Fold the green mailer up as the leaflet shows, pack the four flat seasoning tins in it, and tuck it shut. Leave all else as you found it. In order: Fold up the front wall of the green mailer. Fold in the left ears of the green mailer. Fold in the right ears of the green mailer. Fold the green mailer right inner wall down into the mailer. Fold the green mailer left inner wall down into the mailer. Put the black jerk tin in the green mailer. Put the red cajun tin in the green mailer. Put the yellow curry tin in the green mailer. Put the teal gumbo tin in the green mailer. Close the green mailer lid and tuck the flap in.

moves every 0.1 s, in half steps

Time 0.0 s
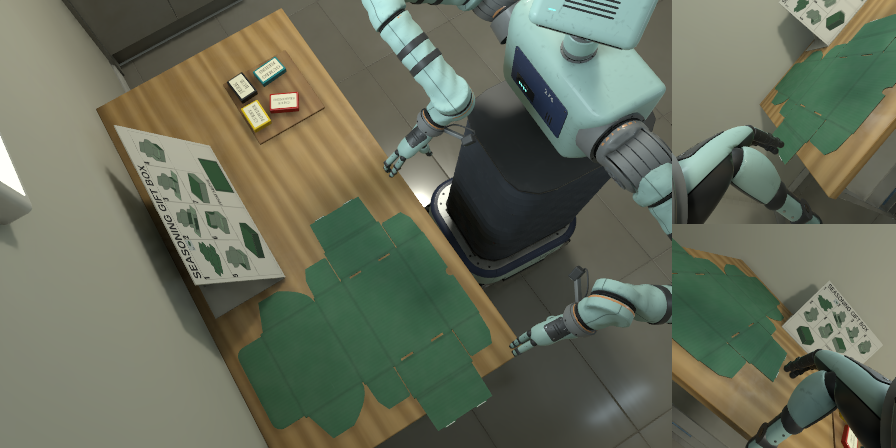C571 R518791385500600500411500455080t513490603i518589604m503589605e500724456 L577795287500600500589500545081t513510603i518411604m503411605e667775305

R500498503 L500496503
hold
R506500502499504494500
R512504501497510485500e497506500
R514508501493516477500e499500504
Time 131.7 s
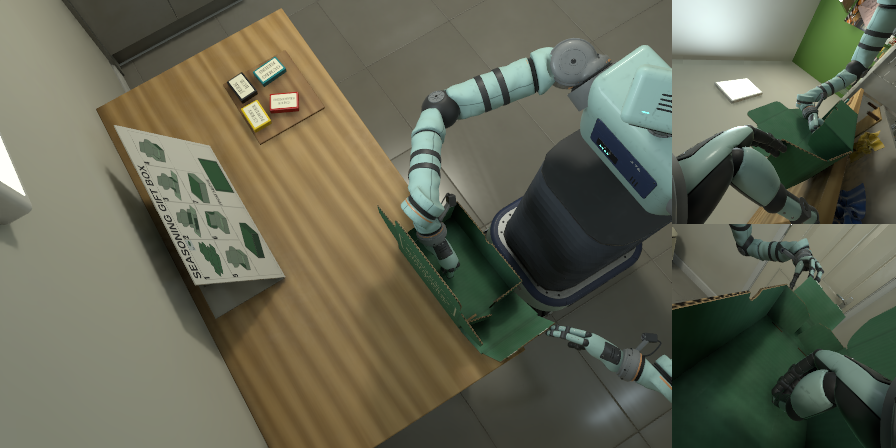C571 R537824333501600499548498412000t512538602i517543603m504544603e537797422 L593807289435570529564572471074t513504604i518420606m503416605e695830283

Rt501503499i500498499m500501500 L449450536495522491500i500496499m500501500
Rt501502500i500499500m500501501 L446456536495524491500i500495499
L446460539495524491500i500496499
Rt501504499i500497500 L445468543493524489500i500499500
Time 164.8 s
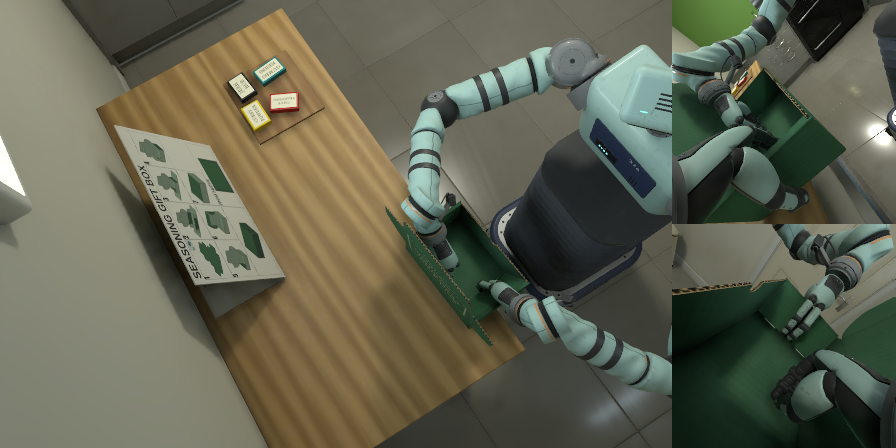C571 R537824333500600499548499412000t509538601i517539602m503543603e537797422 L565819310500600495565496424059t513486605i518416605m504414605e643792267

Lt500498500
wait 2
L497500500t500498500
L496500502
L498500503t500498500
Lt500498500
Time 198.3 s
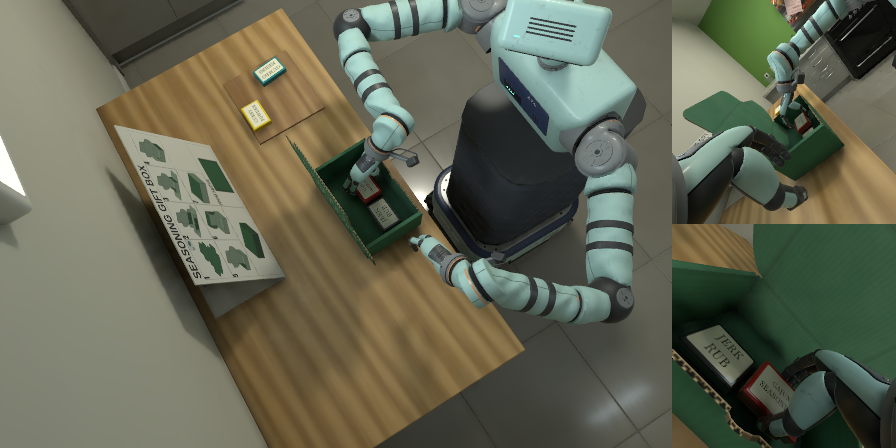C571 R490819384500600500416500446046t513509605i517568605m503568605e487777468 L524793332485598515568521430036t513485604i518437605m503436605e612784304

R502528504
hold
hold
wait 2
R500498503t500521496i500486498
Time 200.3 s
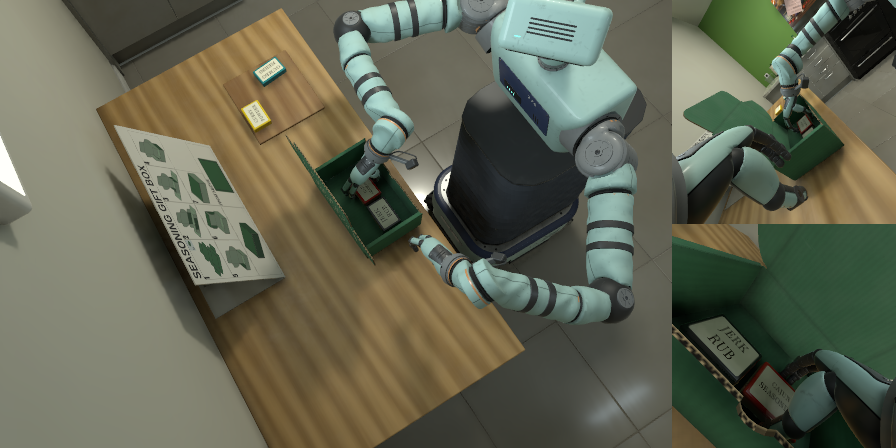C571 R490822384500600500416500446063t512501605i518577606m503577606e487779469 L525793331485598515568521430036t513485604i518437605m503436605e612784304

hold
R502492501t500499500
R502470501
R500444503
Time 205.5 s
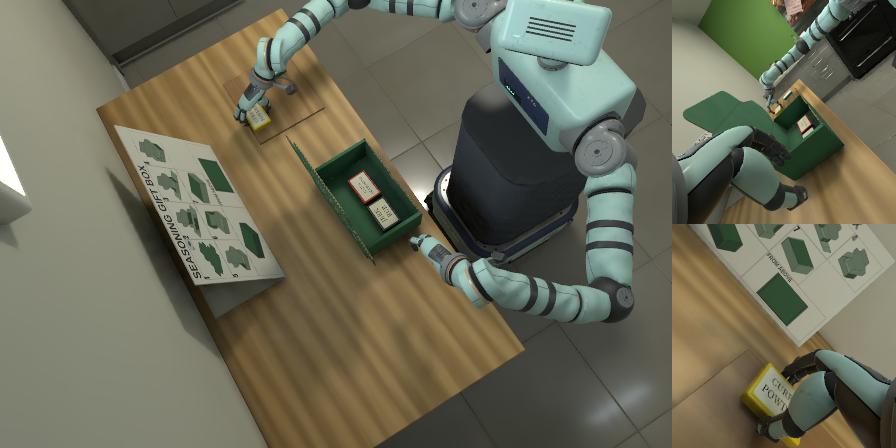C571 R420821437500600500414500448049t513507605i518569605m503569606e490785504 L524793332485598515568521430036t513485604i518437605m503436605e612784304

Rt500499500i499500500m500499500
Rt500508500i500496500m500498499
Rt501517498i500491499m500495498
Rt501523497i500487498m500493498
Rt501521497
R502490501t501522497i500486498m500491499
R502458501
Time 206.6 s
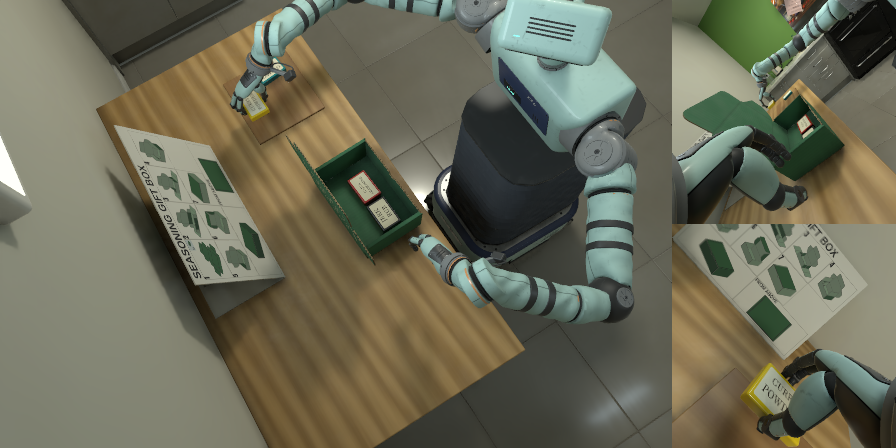C571 R423803436500600500414500448046t513509605i518568605m503568606e490777503 L524793332485598515568521430036t513485604i518437605m503436605e612784304

R574450461
R586474456
R592490451500498500500
R594498449
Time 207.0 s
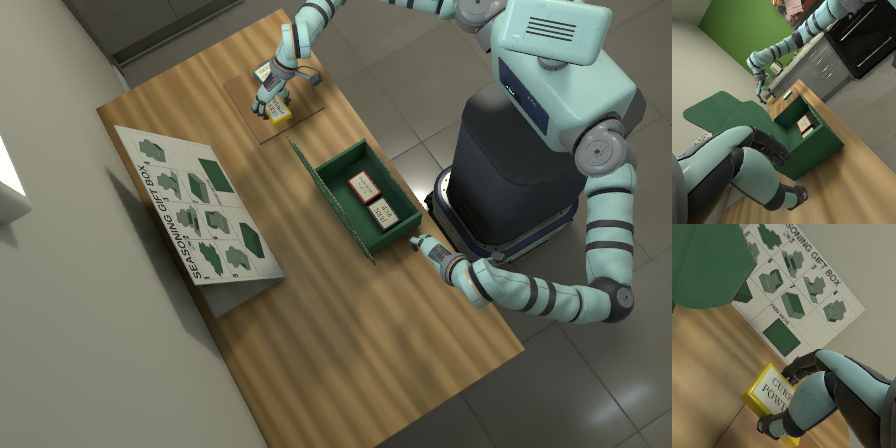C571 R440797426499600500415499448046t513509605i518568605m503568606e490773504 L525793332485598515568521430036t513485604i518437605m503436605e612784304

R594502449
R592500448500498497500
R593498446
R598500447
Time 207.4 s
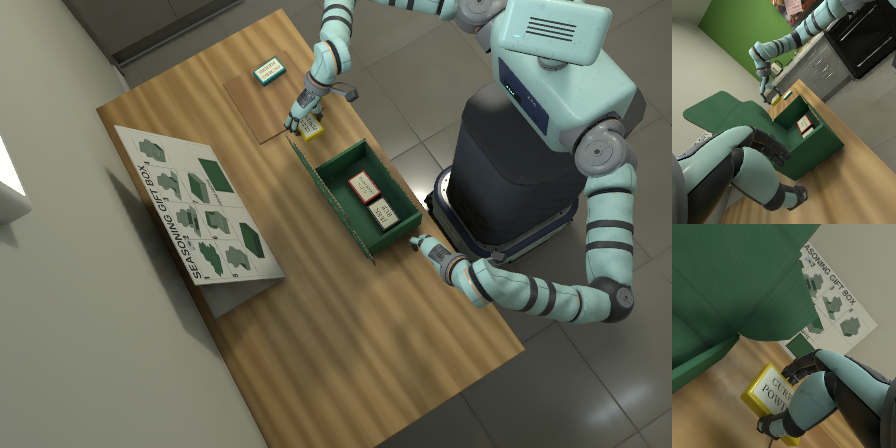C571 R460798414500600500415500447046t513509605i518568605m503568606e489771499 L524793332485598515568521430036t513485604i518437605m503436605e612784304

R596500449
R592500445
R587498438500498500500
R577498431
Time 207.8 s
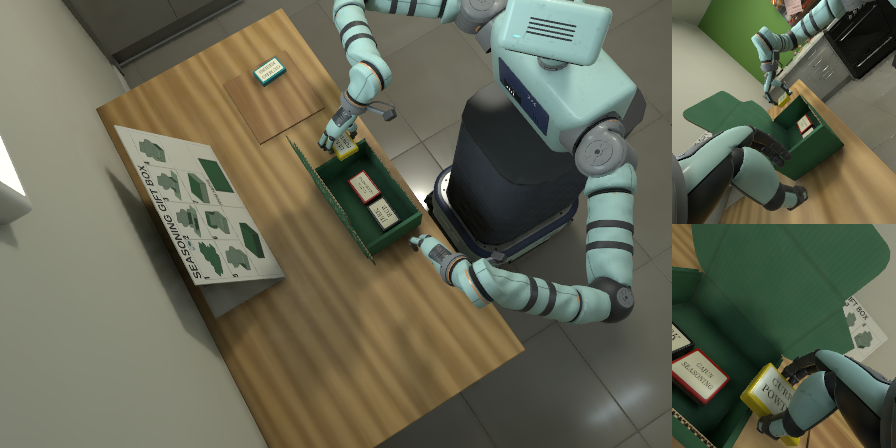C571 R480798401499600500415499447046t513509605i518568605m503568606e487767486 L525793332485598515568521430036t513485604i518437605m503436605e612784304

R566498422
R560498415
R557498412498498499500
R552498414
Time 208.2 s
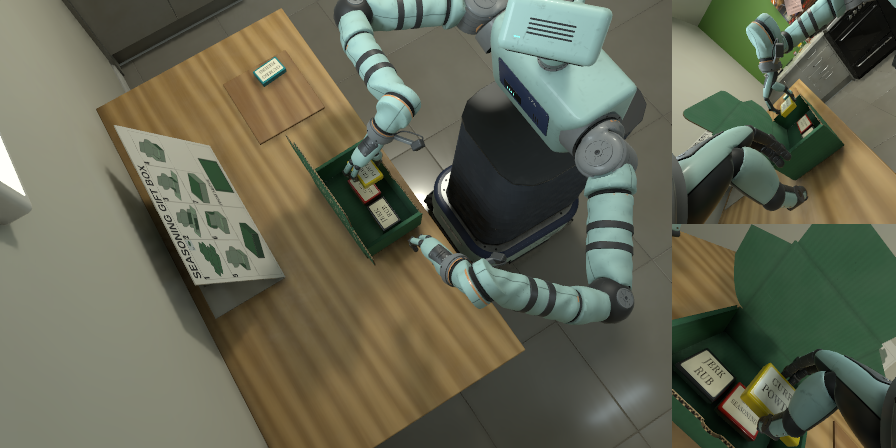C571 R493799382500600500416500446046t513509605i518568605m503568606e489764465 L525793331485598515568521430036t513485604i518437605m503436605e612784304

R549502419
R539526434
R526550454
R510566477
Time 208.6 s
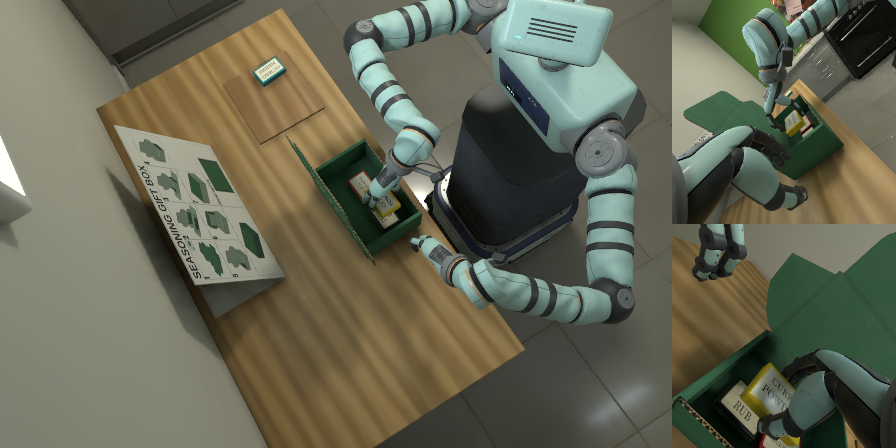C571 R502805366500600501416500446046t513509605i518568605m503568606e494766449 L525793331485598515568521430036t513485604i518437605m503436605e612784304

R501568496
R498552503
R499532502
R500514503
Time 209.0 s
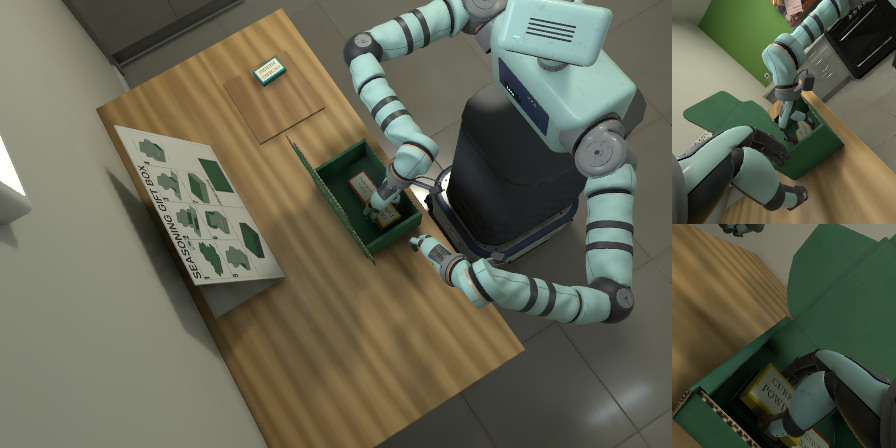C571 R502817365500600500416500446046t513509605i518568605m503568606e493773448 L524793332485598515568521430036t513485604i518437605m503436605e612784304

hold
hold
hold
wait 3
R501496506
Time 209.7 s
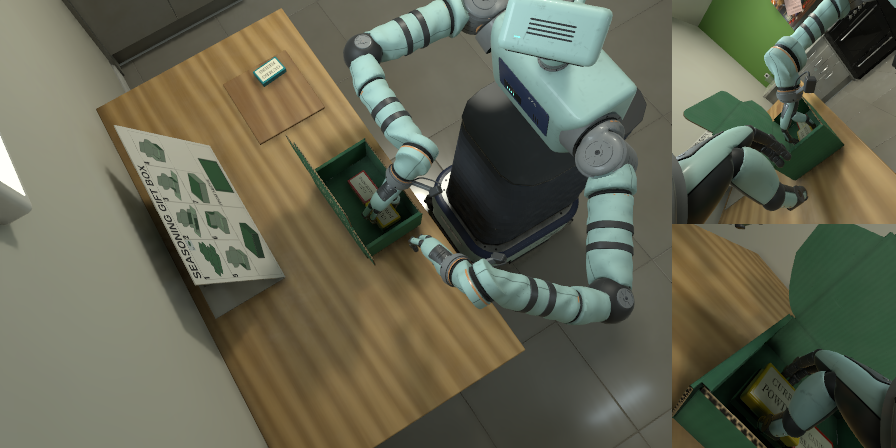C571 R502818365500600500416500446046t513509605i518568605m503568606e493774448 L525793331485598515568521430036t513485604i518437605m503436605e612784304

hold
R500496503
hold
Rt502517498i499490499m501494499
Rt501506500i500496500m500498500
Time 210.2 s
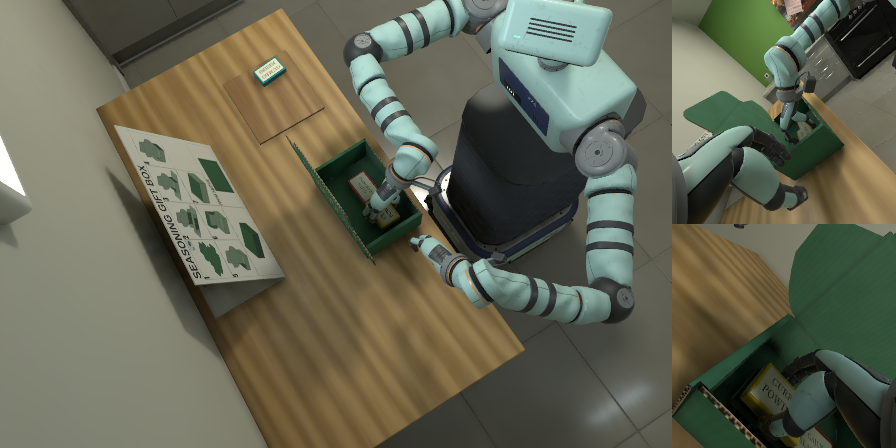C571 R502818365500600500416500446047t513509605i518568605m503568606e493774448 L525793331485598515568521430036t513485604i518437605m503436605e612784304

Rt500499500i500501500m500501500
Rt499499500i500501500m500501500
Rt499498500i500502500m500502500
Rt500498500i500502500m500502500
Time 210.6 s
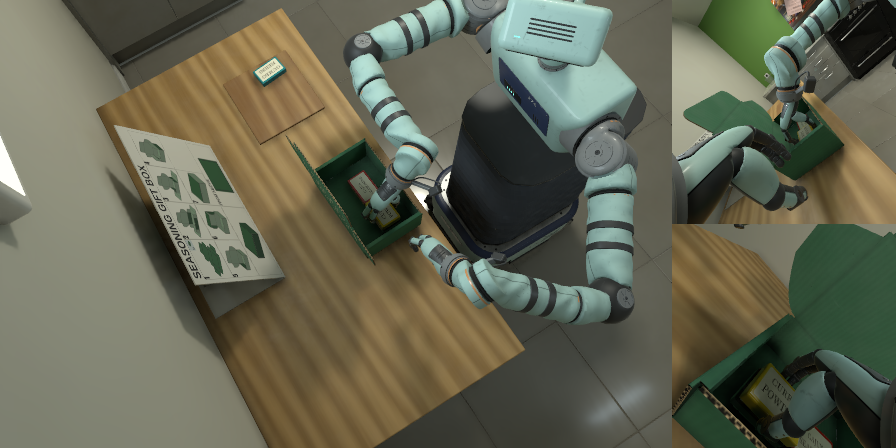C571 R502818365500600500416500446051t513506605i518570605m503570606e493774448 L525793331485598515568521430036t513485604i518437605m503436605e612784304

Rt500495500i500506500m500506500
Rt500493500i500509500m500509500
hold
hold
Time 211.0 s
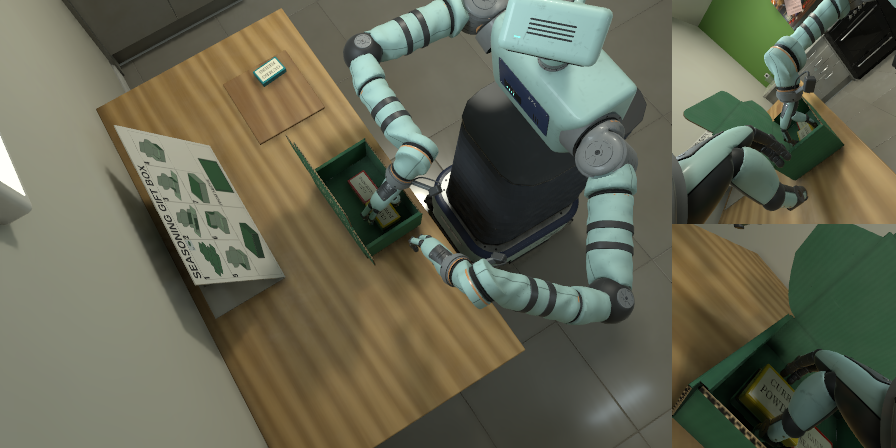C571 R502817365500600500416500446065t512500605i518578606m503578606e493774448 L525793331485598515568521430036t513485604i518437605m503436605e612784304

R500494503t500499500
R500476503
R500452500
R499430502
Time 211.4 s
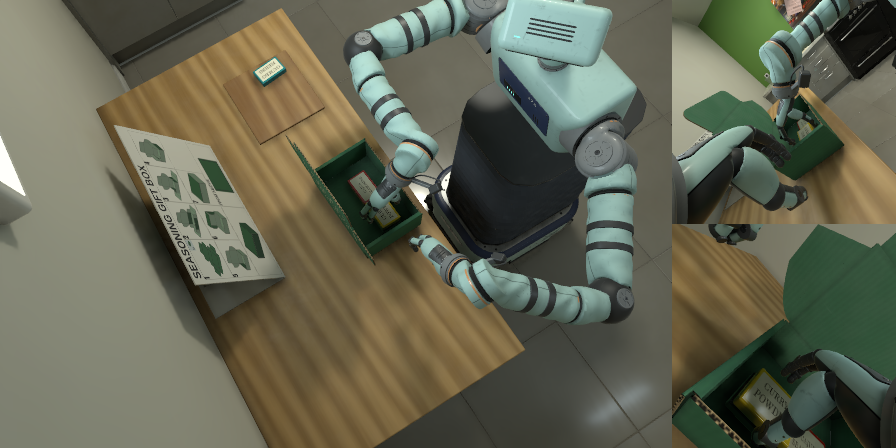C571 R501813365500600500416500446067t512499605i518579605m503580606e494771448 L525793331485598515568521430036t513485604i518437605m503436605e612784304

R496416512e502462507
R482432539
R466456565
R460478580
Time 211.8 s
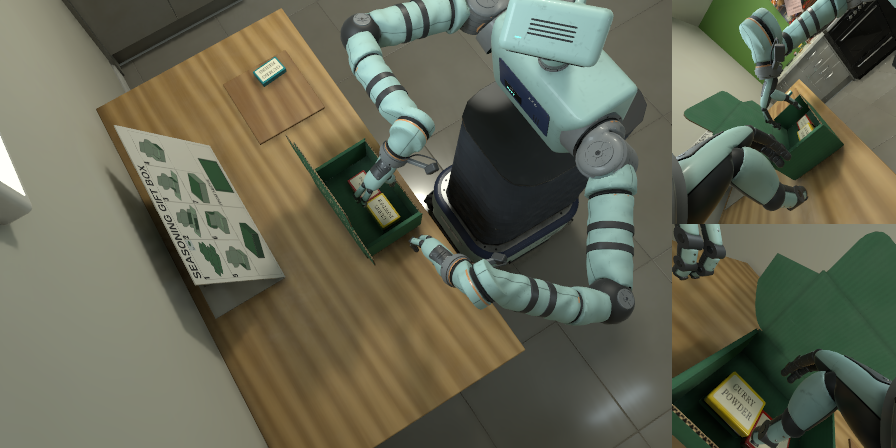C571 R497799373500600499416499446067t512499605i518579605m503580606e491764456 L525793331485598515568521430036t513485604i518437605m503436605e612784304

R456492585
R458498586
R459500585
R459502585
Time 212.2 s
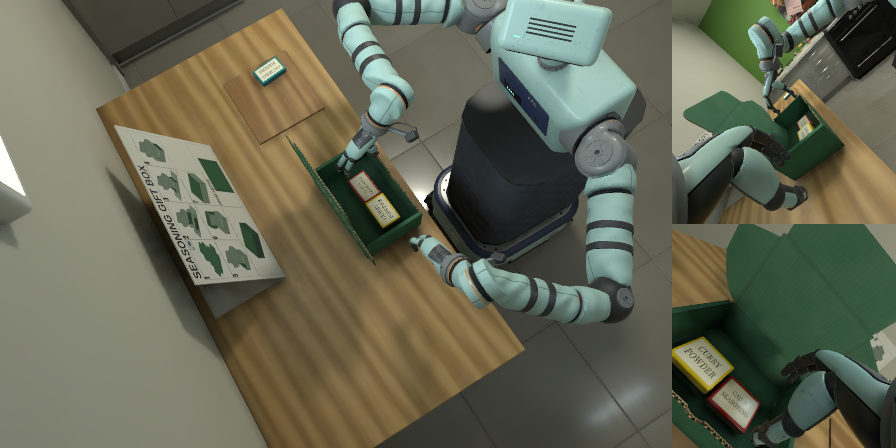C571 R489798389500600499416499446067t512499605i518579605m503580606e488765476 L525793331485598515568521430036t513485604i518437605m503436605e612784304

R457500583503504500500e497518582
R456500575503516500500
R455502567501530498500
R453498562500536500500
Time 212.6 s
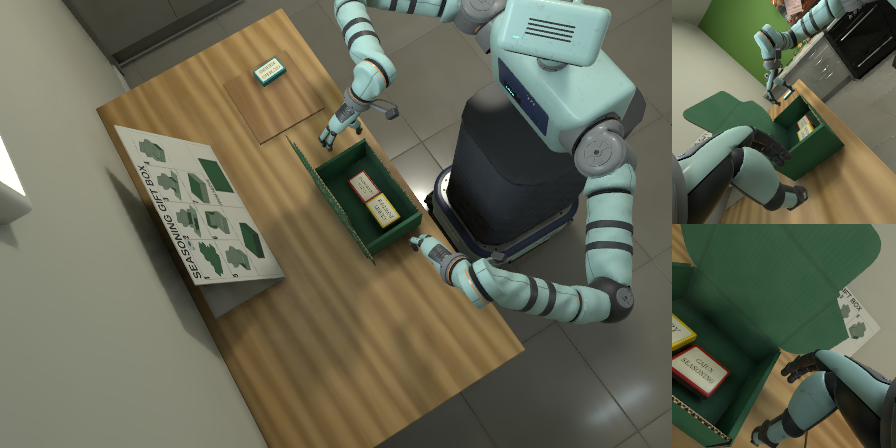C571 R478799407500600499410500456067t512499605i518579605m503580606e488766492 L524793332485598515568521430036t513485604i518437605m503436605e612784304

R453498562502538501500
R453496562502538501500
R453496562500538500500
R453498562500538500500
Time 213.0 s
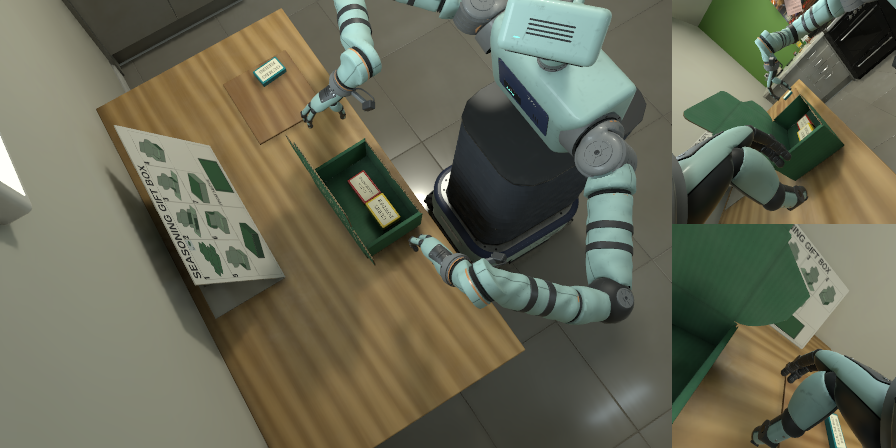C571 R467799421500600499401500484067t512499605i518579605m503580606e491763500 L525793332485598515568521430036t513485604i518437605m503436605e612784304

R453498562502536501500
R456498562502536501500
R456498562500538500500
R455498561500538500500
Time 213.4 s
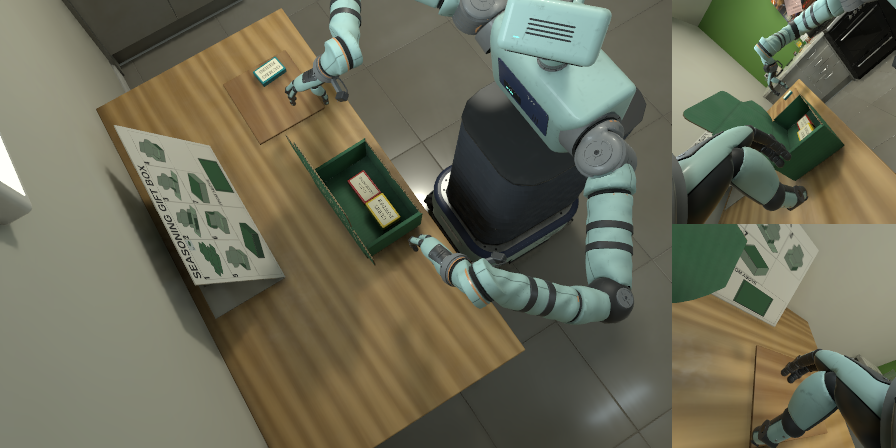C571 R457799435500600499401500513067t512499605i518579605m503580606e493761507 L525793332485598515568521430036t513485604i518437605m503436605e612784304

R453498562503536500500
R456498562502536501500
R456498559502538501500
R456496559502538501500
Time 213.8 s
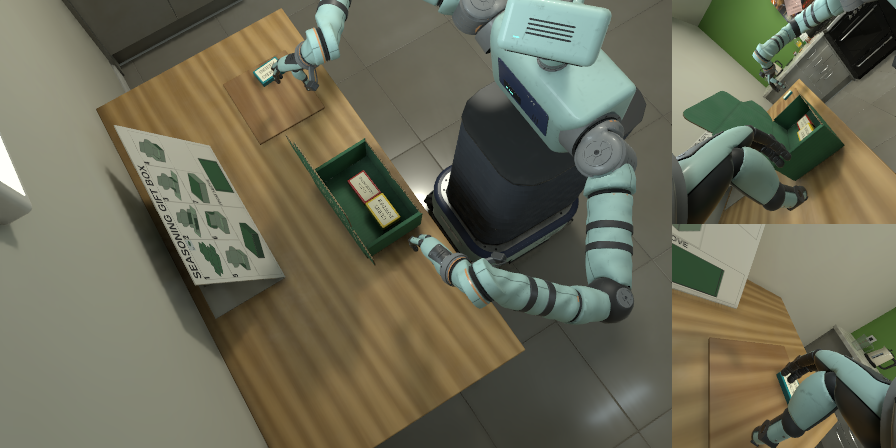C571 R446799448500600500408501540067t512499605i518579605m503580606e495760510 L524793332485598515568521430036t513485604i518437605m503436605e612784304

R455496561502536501500
R452496561500536500500
R452498561499536502500
R455504561500538503500
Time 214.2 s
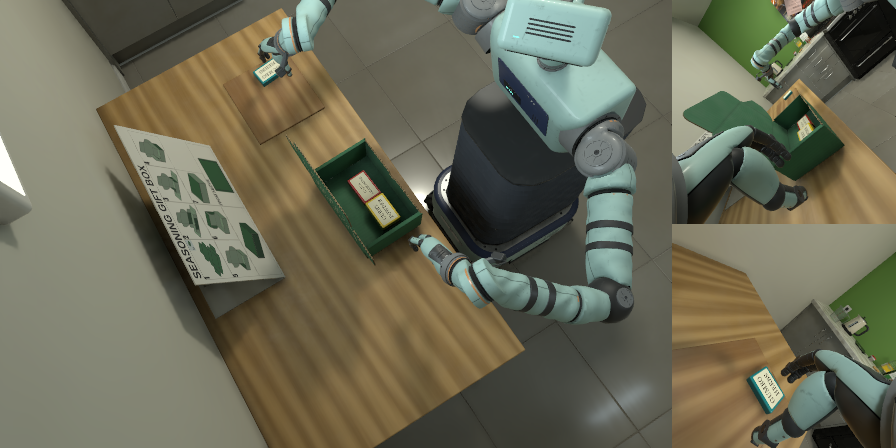C571 R436799462501600499423501564067t512499605i518579605m503580606e495760510 L524793332485598515568521430036t513485604i518437605m503436605e612784304

R457514558502536501500
R468542544502526501500
R481566528502518501500
R492546514
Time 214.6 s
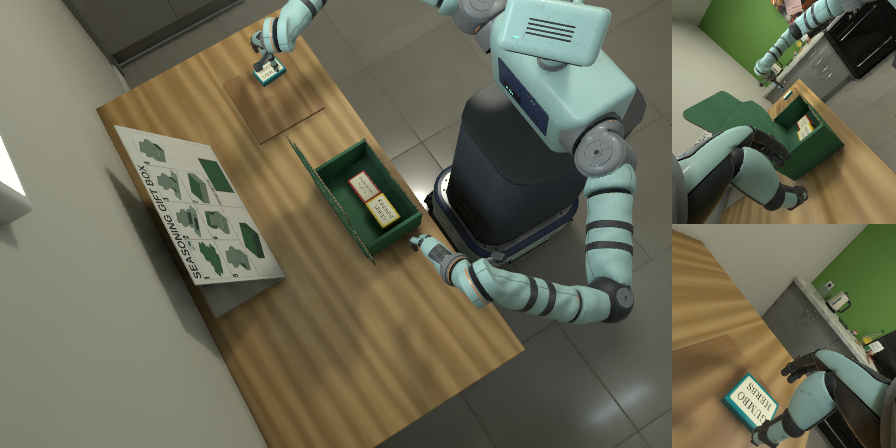C571 R428809472501600500439500579067t512499605i518579605m503580606e493764509 L524793332485598515568521430036t513485604i518437605m503436605e612784304

R499512504
hold
hold
hold
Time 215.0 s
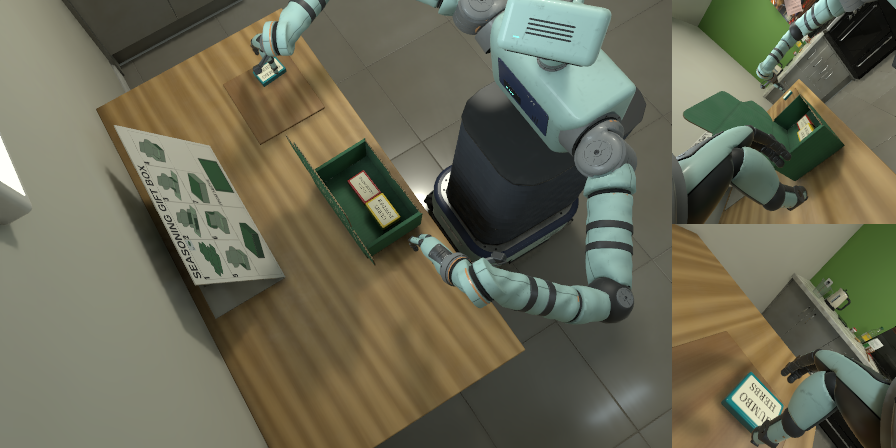C571 R428810472500600500439500580067t512499605i518579605m503580606e493765509 L525793332485598515568521430036t513485604i518437605m503436605e612784304

hold
R503498500
R504498498
hold
hold
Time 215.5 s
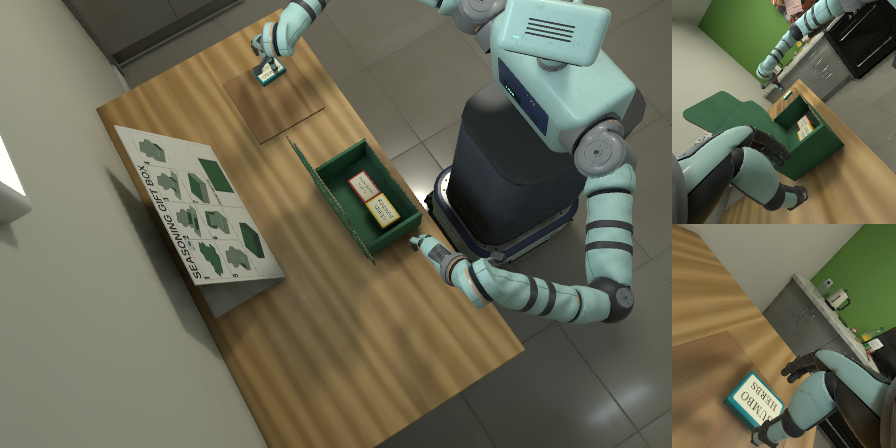C571 R428811472500600500439500579067t512499605i518579605m503580606e493765509 L524793332485598515568521430036t513485604i518437605m503436605e612784304

hold
R500522497
R499546494
R500546497
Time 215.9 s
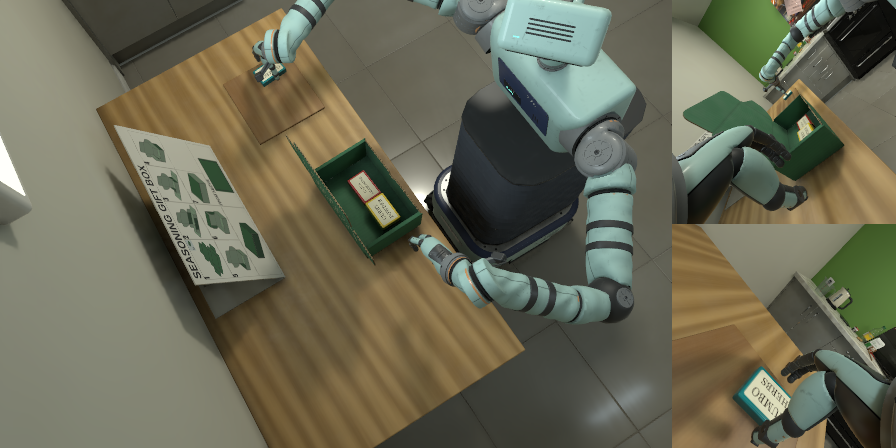C571 R427818471500600500439500580067t512499605i518579605m503580606e493767508 L524793332485598515568521430036t513485604i518437605m503436605e612784304

R500532500
R503516500
R504502501
hold
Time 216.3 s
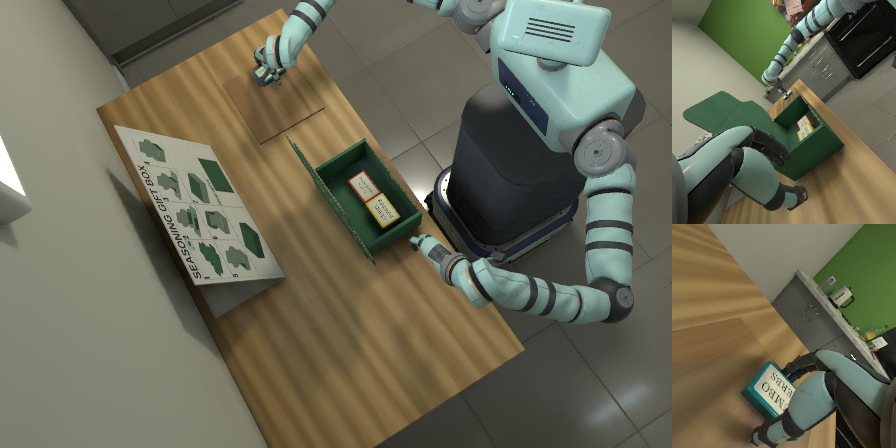C571 R427821471500600500439500579067t512499605i518579605m503580606e492769508 L524793332485598515568521430036t513485604i518437605m503436605e612784304

hold
Rt500501500i499498500m500498500
Rt500503500i499495500m500496500
hold
Rt500503500i500496500m500496500
Rt500503500i500496500m500495500
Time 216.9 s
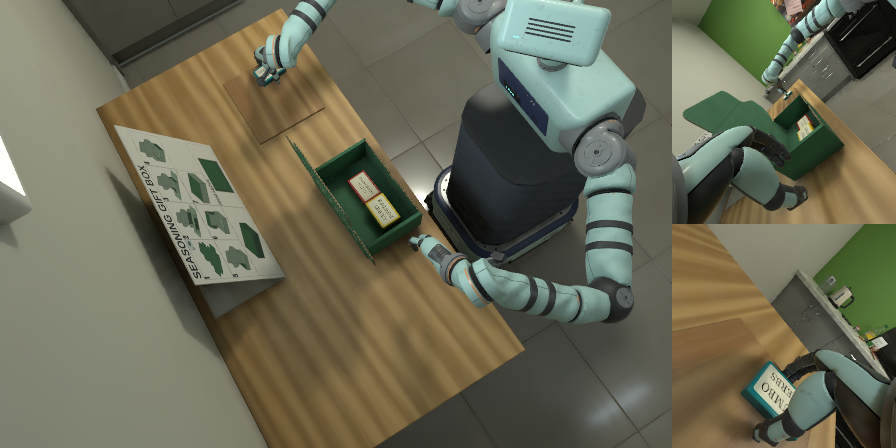C571 R427821471500600500439500579060t513502605i517575605m503576606e492769508 L524793332485598515568521430036t513485604i518437605m503436605e612784304

Rt500503500i500496500
Rt500503500i500495500m500495500
Rt500503500i500495500m500495500
Rt500503500i500495500m500494500
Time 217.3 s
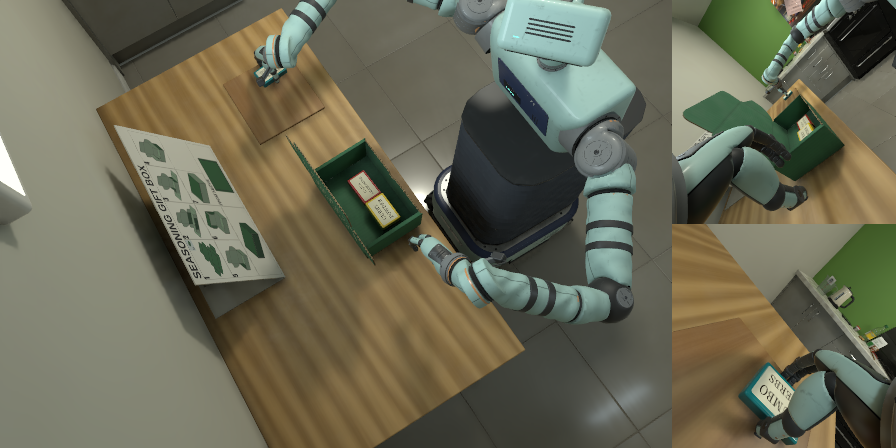C571 R427821471500600500439500579052t513505605i517570605m503570606e492769508 L524793332485598515568521430036t513485604i518437605m503436605e612784304

Rt500503500i500495500m500494500
Rt500500499i500499500m500499499
Rt500508500i500496500m500498499
Rt501517499i500491499m500496499
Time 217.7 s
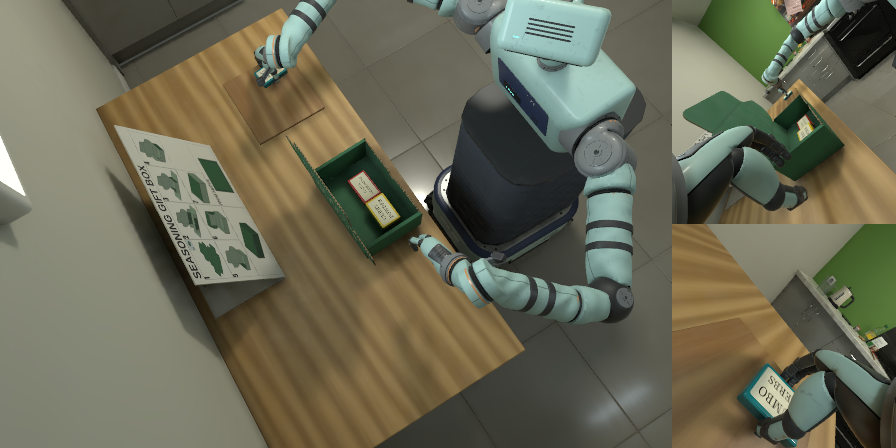C571 R427821471500600500439500579049t513506604i517567606m503568605e492769508 L524793332485598515568521430036t513485604i518437605m503436605e612784304

Rt501522498i500488498m500494499
Ri500488498m500493499
Rt501522497i500485497m500491498
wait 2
Ri499486498
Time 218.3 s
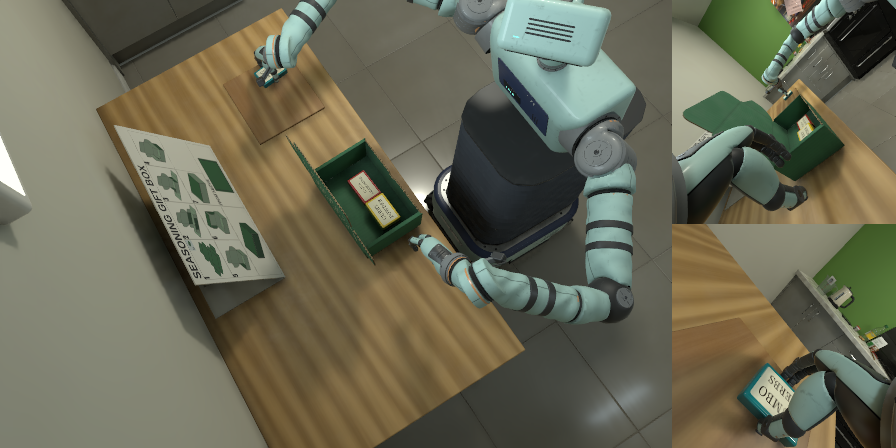C571 R427821471500600500439500579046t513507605i518566605m503567605e492769508 L524793332485598515568521430036t513485604i518437605m503436605e612784304

hold
hold
R502456501
R503418500
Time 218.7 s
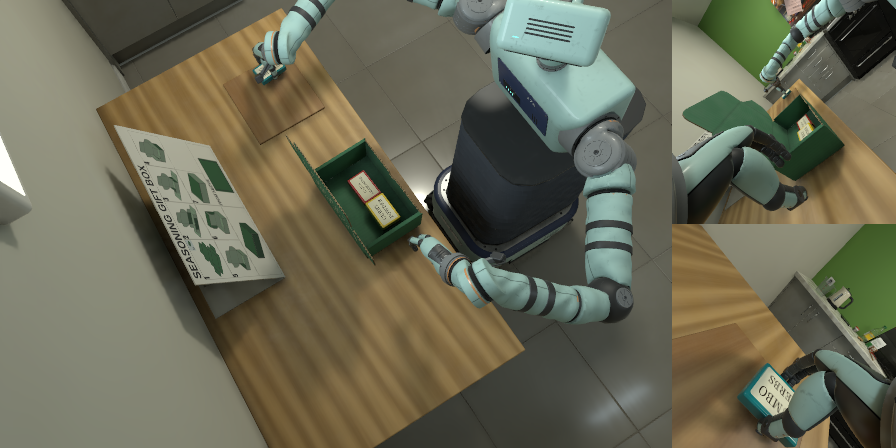C571 R427818471500600500439500579046t513507605i517566605m503567605e492768508 L524793332485598515568521430036t513485604i518437605m503436605e612784304

R512406491500494500500
R522410479500488500500
R537430460500478500500
R549454444500468500500
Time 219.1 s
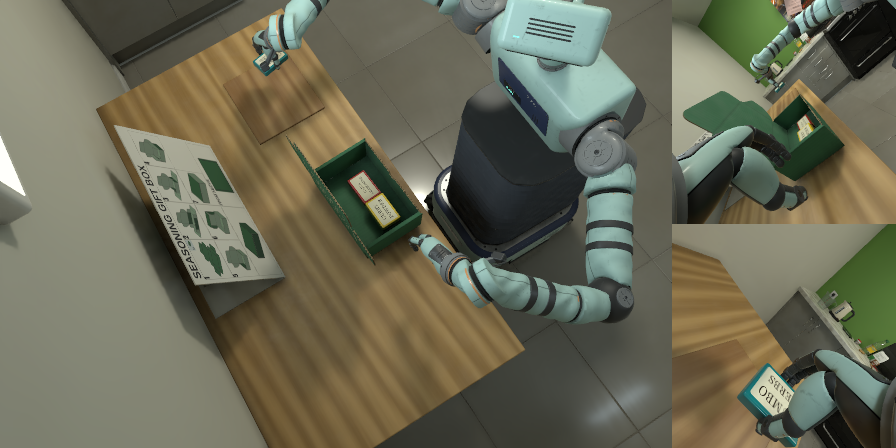C571 R433799464500600500429500571046t513507605i517566605m503567605e494761509 L525793332485598515568521430036t513485604i518437605m503436605e612784304

R554476435500464500500
R555492434500462500500
R556496432498462499500
R558498433500462497500
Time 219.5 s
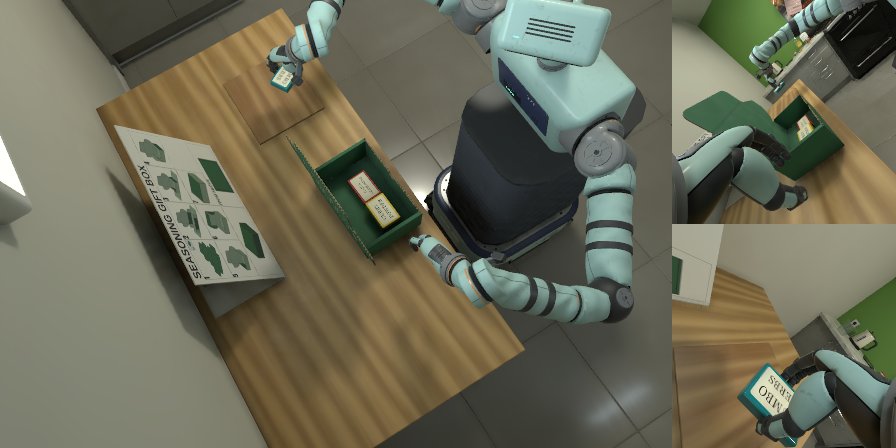C571 R444797450499600500412499548046t513507605i517566605m503567605e494759508 L524793332485598515568521430036t513485604i518437605m503436605e612784304

R558500433500464497500
R556500432498464499500
R556500432500462500500
R555502434500462500500
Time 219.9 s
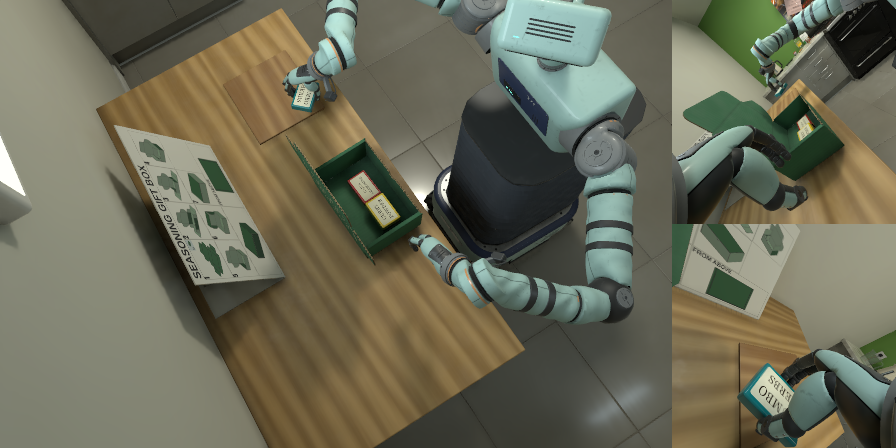C571 R456797434499600501402499521046t513507605i517566605m503567605e493759504 L524793332485598515568521430036t513485604i518437605m503436605e612784304

R555500434498462499500
R556498432498462499500
R556500432498462499500
R558500433498464499500
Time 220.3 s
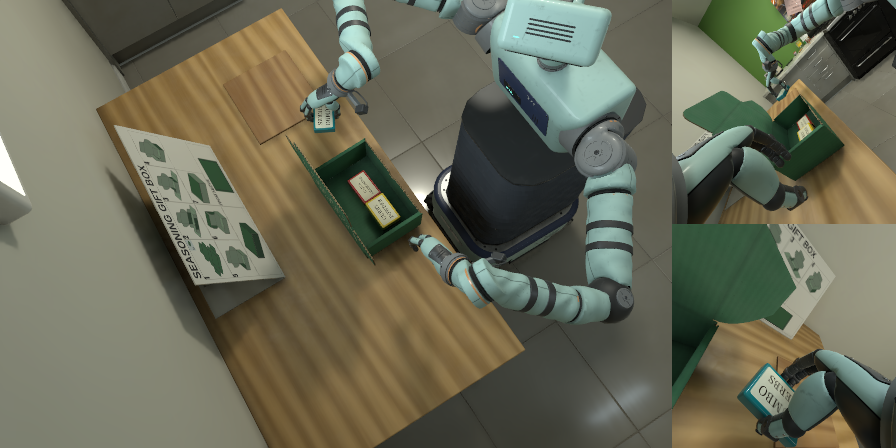C571 R467798421499600500400499496046t513507605i517566605m503567605e490761497 L525793332485598515568521430036t513485604i518437605m503436605e612784304

R558498433498464499500
R558496433498462499500e488520450
R559498429500462500500e489524440
R556500422500464500500
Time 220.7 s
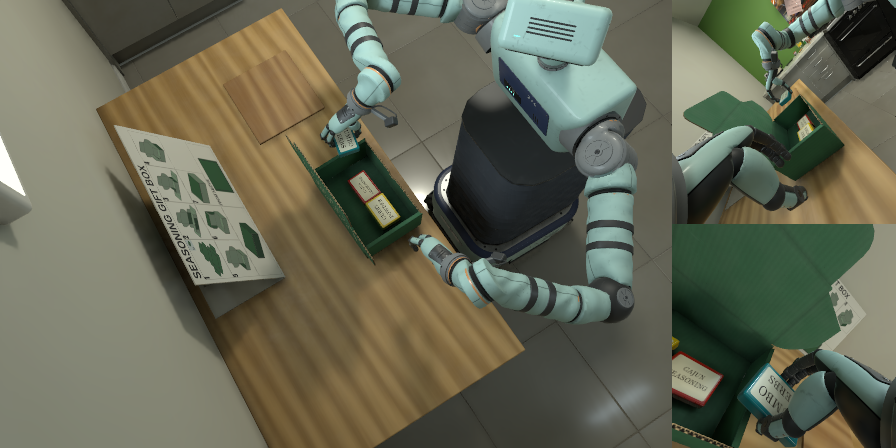C571 R481798403499600501406500465046t513507605i517566605m503567605e488763486 L525793332485598515568521430036t513485604i518437605m503436605e612784304

R551502416498468499500
R547506415498472499500
R534528430498478499500t500522497
R523550452497486500500
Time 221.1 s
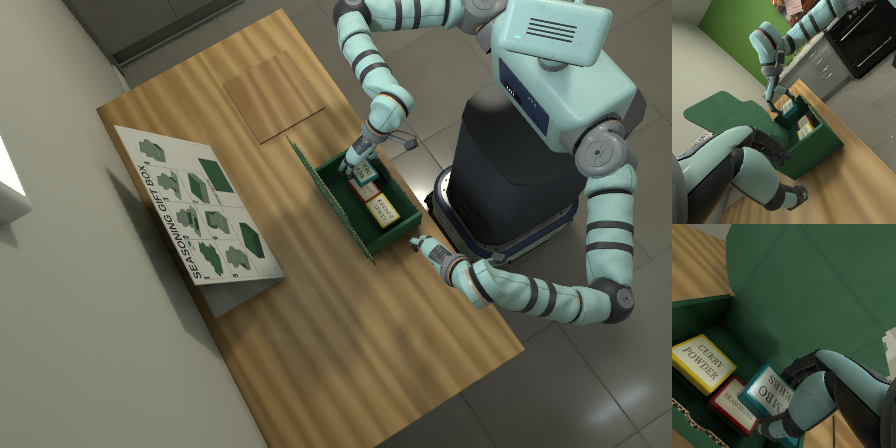C571 R489803386500600501415501448046t513507605i517566605m503567605e488768471 L525793331485598515568521430036t513485604i518437605m503436605e612784304

R510566477497494500500
R502570497
R500554503
R502532501
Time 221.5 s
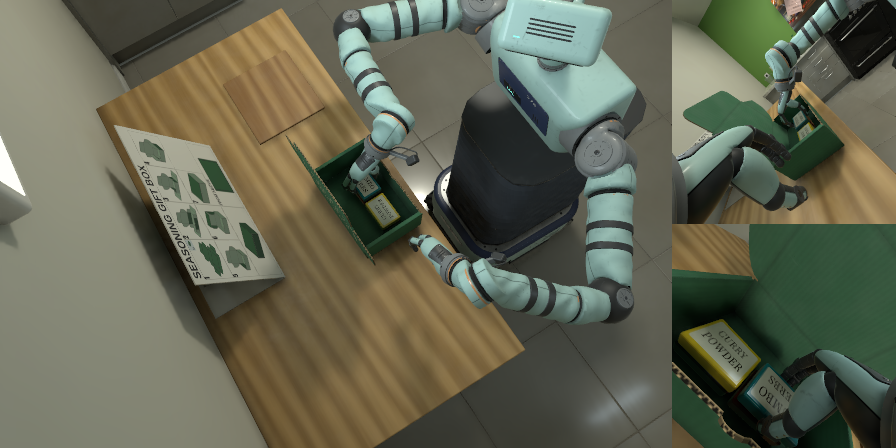C571 R490817384500600500416500446046t512507605i517566605m503567605e487777468 L524793332485598515568521430036t513485604i518437605m503436605e612784304

R502512501
R500502503
hold
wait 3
Rt500511499i500493499m500496499 Lt500495500i500505500m500505500
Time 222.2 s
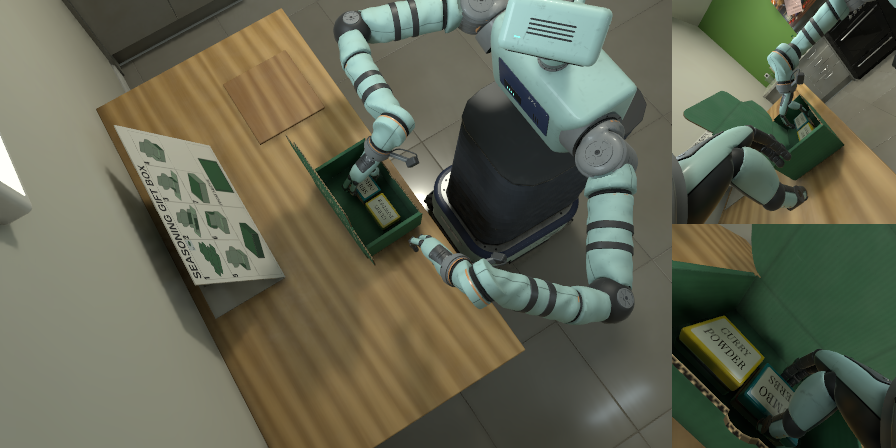C571 R490818384500600500416500446046t512507605i517566605m503567605e487778468 L525793331485598515568521430036t513485604i518437605m503436605e612784304

Rt500501500i500500501m500499500 Lt500490500i500511500m500511500
Rt500499500i500501500m500501500 Lt500489500i500512500m500512500
Rt500499500i500502500m500502500 Lt500489500i500511500m500511500
Rt500499500i500502499m500502500 Lt500497500i500505500m500505500
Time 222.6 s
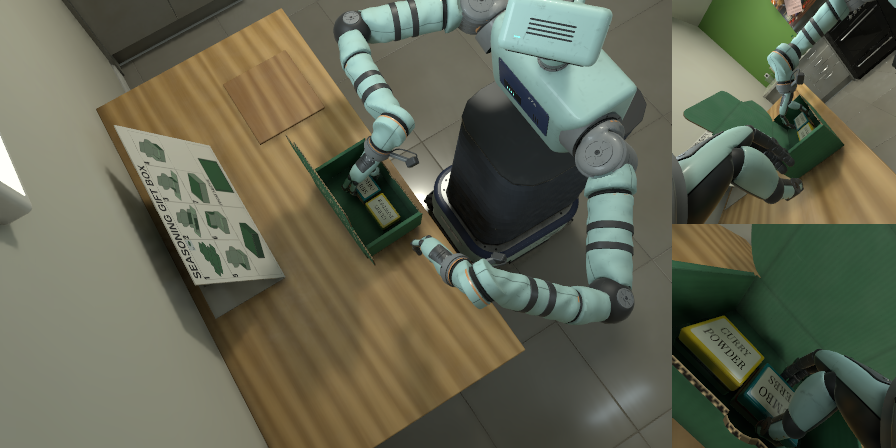C571 R490818384500600500416500446050t512505605i517568606m503568605e487778468 L525793331485598515568521430014t513474605i518449605m503448605e612784304

Rt500498500i500503500m500503500 Lt500496500i500503500m500504500
Rt500492500i500510500m500510500 Lt500497499i500503499m500502499
Ri500510500 Lt501487496i499509497m500505498
Rt501496500 Lt500498500i500501500m500501500
